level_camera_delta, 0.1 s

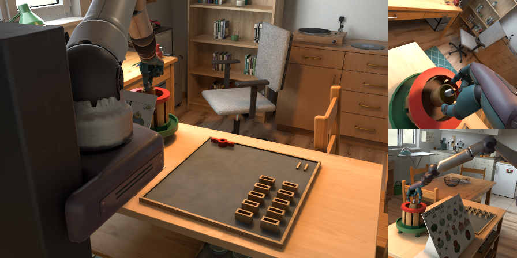R -161 445 1365, 1 100 0, 13 0 99, 33, tips 15 13 124, 15 79 126, 6 43 72, -10 41 64, -22 39 58. Base. Camera 651, 0 41 91, 100 -1 0

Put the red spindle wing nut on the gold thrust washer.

R503492499500500500499t500501500i500500500m500500501r500500501l500500501 B500500500
